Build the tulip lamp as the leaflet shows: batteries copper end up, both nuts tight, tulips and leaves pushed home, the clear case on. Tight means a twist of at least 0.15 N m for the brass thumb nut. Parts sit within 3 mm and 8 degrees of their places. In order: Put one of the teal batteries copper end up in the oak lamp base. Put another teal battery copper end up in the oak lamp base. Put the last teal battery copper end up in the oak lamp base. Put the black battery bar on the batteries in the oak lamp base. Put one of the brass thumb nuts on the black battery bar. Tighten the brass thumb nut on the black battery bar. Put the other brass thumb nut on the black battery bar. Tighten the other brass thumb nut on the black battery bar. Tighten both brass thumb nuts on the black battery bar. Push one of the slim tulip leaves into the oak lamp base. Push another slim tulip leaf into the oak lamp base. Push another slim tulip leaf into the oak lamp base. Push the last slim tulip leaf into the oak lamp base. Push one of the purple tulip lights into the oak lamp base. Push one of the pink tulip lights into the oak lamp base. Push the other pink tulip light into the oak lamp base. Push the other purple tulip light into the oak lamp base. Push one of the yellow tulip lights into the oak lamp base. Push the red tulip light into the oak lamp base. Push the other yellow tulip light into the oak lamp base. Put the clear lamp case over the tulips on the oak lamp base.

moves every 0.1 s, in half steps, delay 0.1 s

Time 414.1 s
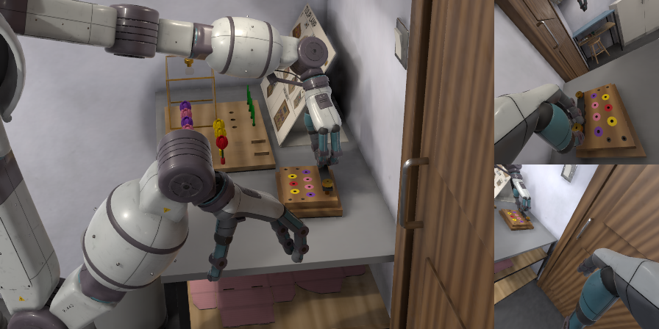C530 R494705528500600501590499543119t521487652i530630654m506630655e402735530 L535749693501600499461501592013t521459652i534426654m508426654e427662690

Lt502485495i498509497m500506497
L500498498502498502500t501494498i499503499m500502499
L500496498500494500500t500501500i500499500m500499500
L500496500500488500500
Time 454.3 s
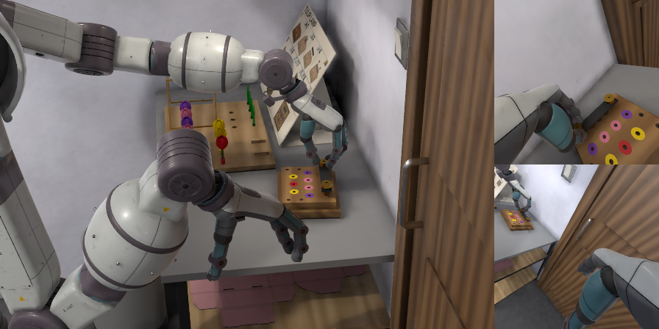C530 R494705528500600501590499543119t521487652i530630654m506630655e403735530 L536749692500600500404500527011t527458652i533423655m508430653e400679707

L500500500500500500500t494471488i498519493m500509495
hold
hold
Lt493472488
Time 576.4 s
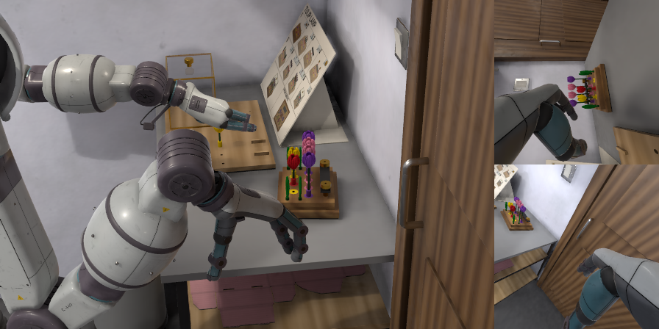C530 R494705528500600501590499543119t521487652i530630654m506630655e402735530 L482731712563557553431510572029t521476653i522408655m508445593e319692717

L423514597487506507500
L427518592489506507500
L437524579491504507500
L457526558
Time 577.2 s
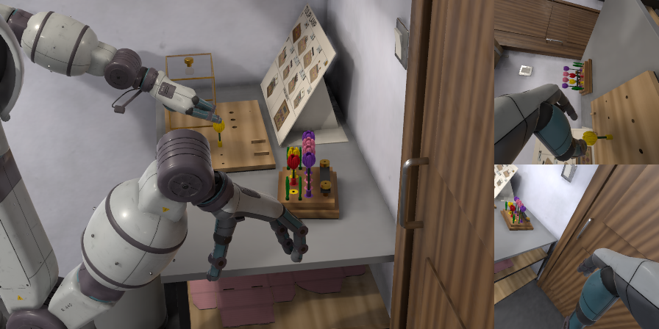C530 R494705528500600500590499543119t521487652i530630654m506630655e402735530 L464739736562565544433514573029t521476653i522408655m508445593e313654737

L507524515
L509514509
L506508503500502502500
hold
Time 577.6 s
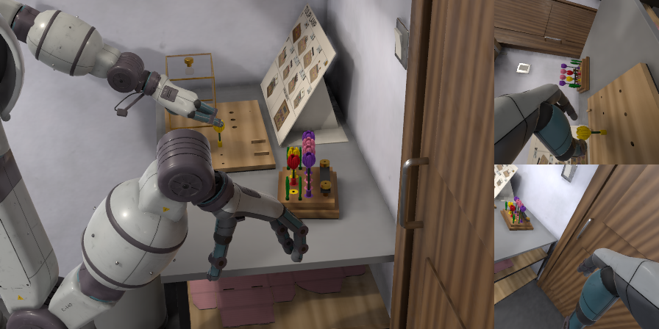C530 R494705528500600500590499543119t521487652i530630654m506630655e402735530 L465743738562566543433514573029t521476653i522408655m508445593e318651739

hold
hold
hold
L502502500
L506508503t500496500i500504500
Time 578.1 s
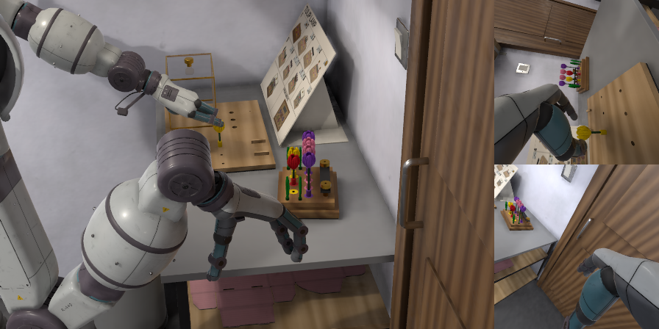C530 R494705528500600501590499543119t521487652i530630654m506630655e402735530 L465743738561566543434514573029t521476653i522408655m508445593e319650739

L511514507t500495500i500505500e518502504
L517516512500500498500i500505500e526500504
L517518512t500496500i500506500e528500503
L515512509t500497500i500506500e522500502
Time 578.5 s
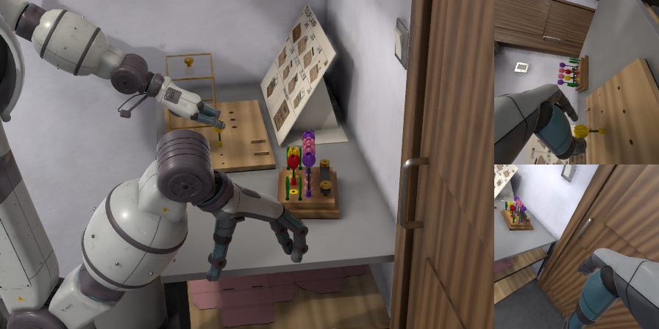C530 R494705528500600500590499543119t521487652i530630654m506630655e402735530 L468746739562566543434514574022t521471653i522413655m508445593e324650740

L508512505t500497500i501506500e516502501
L502508502t500496500i501506500e508502501
L502498502t500496500i501506500e502500500
Lt500496500i501505500
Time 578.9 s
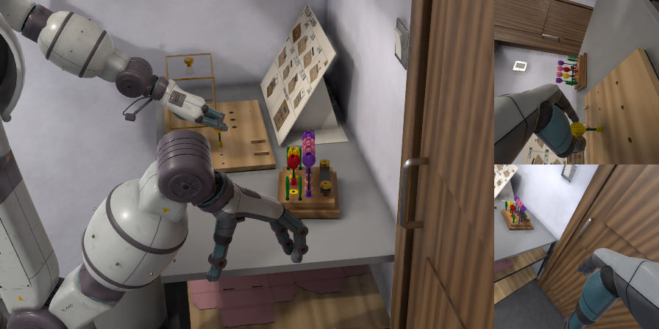C530 R494704528501600501590499543119t521487652i530630654m506630655e402735530 L469747741562565543434514574015t521468653i523420655m508445593e326650740

Lt500501500i500501500
Lt500497499i500504499m500500499
L500498500t501493499i501507498m500500496
L500488500t501490498i501509497
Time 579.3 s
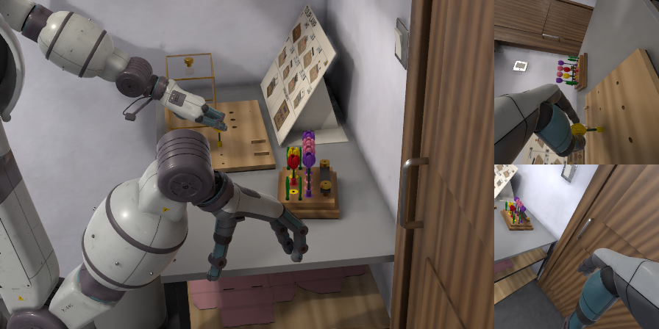C530 R494705528500600501590499543119t521487652i530630654m506630655e402735530 L469748741562565543434514574013t521467653i523422655m508445592e326650740

L498476500m500500496
L497464492t501490498i501510498m500500496
L496458482m500500496
L498466474m500500496
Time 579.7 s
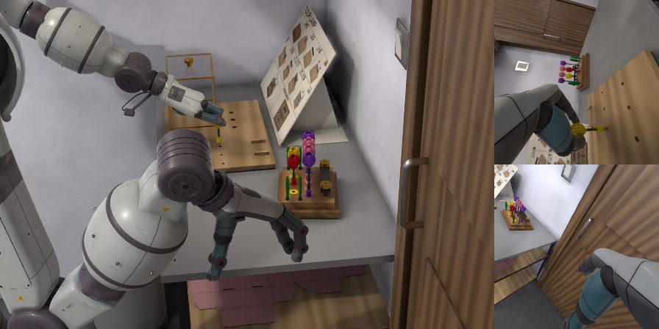C530 R494705528500600501590499543119t521487652i530630654m506630655e402735530 L469742739562565543434514573012t521466653i523423655m508445587e322649740

L502476474500498498500m500500496
L506482472
L506482474m500500496
L509478469e484538482
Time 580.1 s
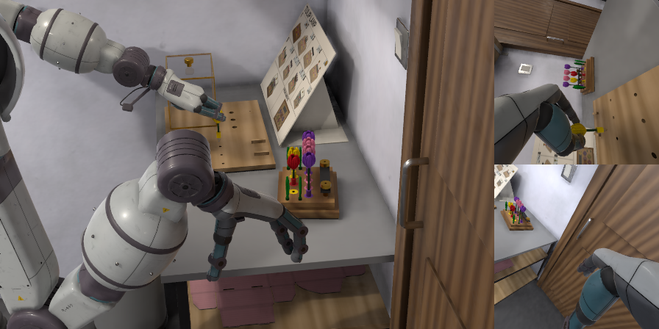C530 R494705528500600501590499543119t521487652i530630654m506630655e402735530 L469737734562565544433514573011t521466653i523423655m509445582e316658736

L521474444500498498500m500499497e492558473
L538470413e502592458
L549472400500496496500e515616445
L556474397500496496500e530618438
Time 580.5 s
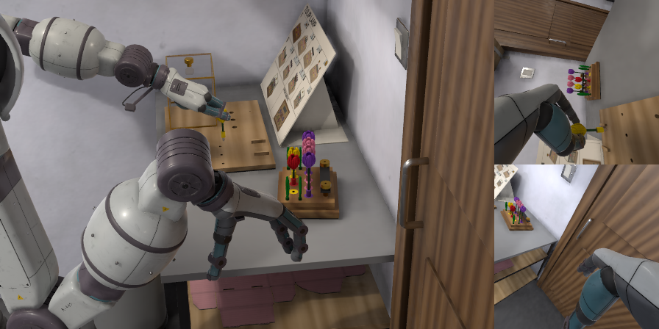C530 R493705528500600501590499543119t521487652i530630654m506630655e402735530 L475731720562565544433515572012t521466653i523423655m509444579e317674728

L560478395500496496500e544614434
L562482393500496496500e557608429
L564492393500496496500e565604424
L566492393501496494500e571596420
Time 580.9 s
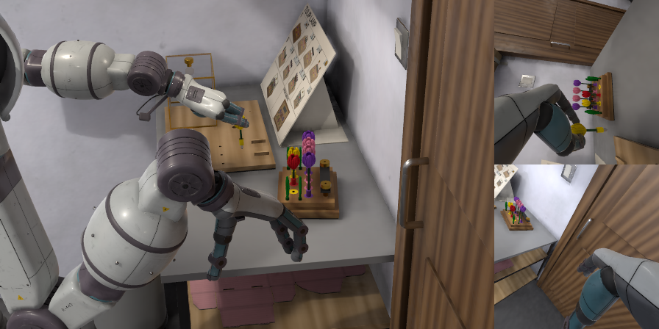C530 R494705528500600500590499543119t521487652i530630654m506630655e402735530 L488728699562563546431517570012t521466653i523423655m509444579e328697714

L570496396500496496500
L569502402500496496500
L568508412500496496500
L563518425
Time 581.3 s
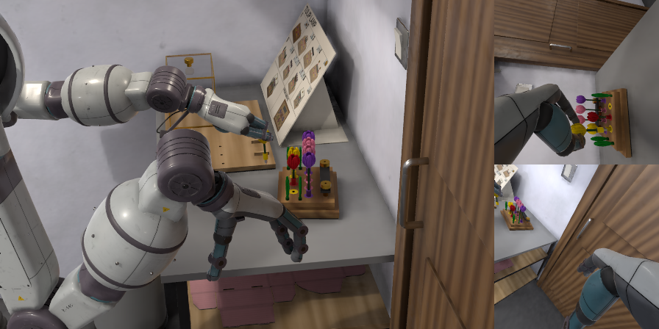C530 R494705528500600500590499543119t521487652i530630654m506630655e402735530 L502727678563562548429519568012t521466653i523423655m509444579e344713697

L555528449500498498500
L545534472
L527534488
L512528499500500498500
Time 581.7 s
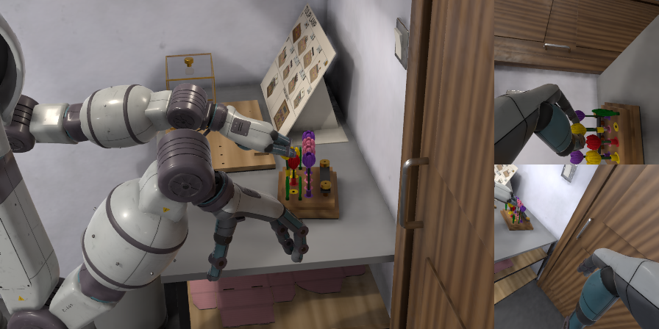C530 R494705527500600500590499543119t521487652i530630654m506630655e402735530 L513733668563561549429519567012t521466653i523423655m509444579e353718688

L504520502
hold
L500502500
hold
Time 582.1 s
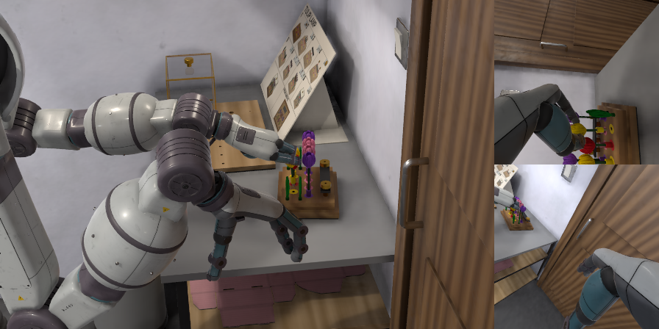C530 R494705528500600501590499543119t521487652i530630654m506630655e402735530 L514736669563560549429520567012t521466653i523423655m509444579e353719687

hold
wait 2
L500502500
L500506500
L500508498
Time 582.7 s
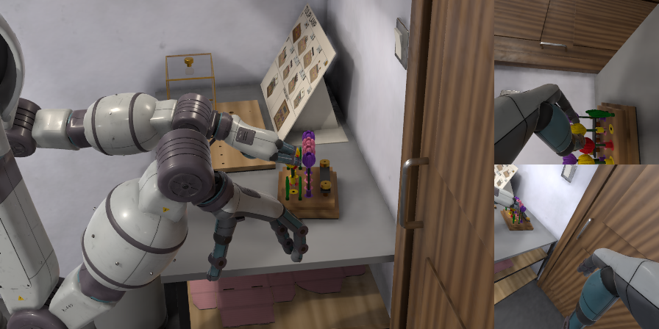C530 R494705528500600501590499543119t521487652i530630654m506630655e402735530 L514737669563561549429520567012t521466653i523423655m509444579e353719687

L500510496
L498508498
L498508500
L502506500500500502500
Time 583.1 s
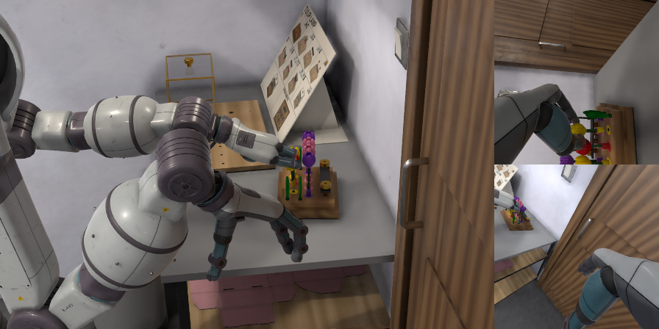C530 R494705528500600501590499543119t521487652i530630654m506630655e402735530 L514739668563561549429520567012t521466653i523423655m509444579e352719686

L504508498499500506500
L506508499501500508500
L508508501501500510500
L508508501499500510500
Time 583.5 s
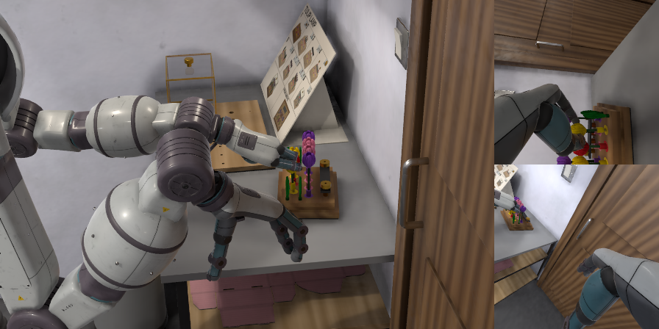C530 R494705528500600501590499543119t521487652i530630654m506630655e402735530 L515741668560563549428517567012t521466653i523423655m509444579e355718687

L504508500499500506500
L502508500500500504500
L500506500
L500504500
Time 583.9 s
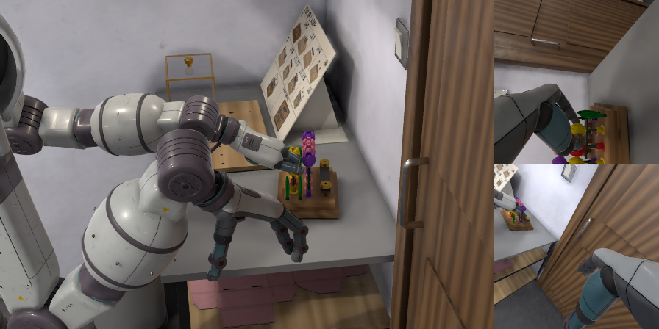C530 R494705528500600501590499543119t521487652i530630654m506630655e402735530 L515742668558566549427514567012t521466653i523423655m509444579e357717688

L500506500
L500500500
hold
hold
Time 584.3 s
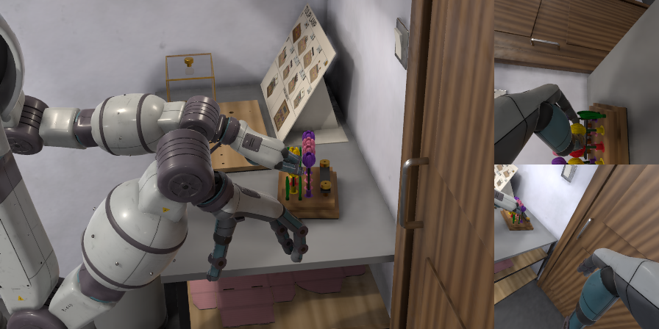C530 R494705528500600501590499543119t521487652i530630654m506630655e402735530 L515742668558566549427514567012t521465653i523423655m509444579e357717688

L500500502
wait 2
Lt501494499i501506498
L500502502t500499500i500501500
Lt500501500i500499500
L500500500
L496494496t500501500
L491486491t500502500i500499500
L483476486t500504500i499496500
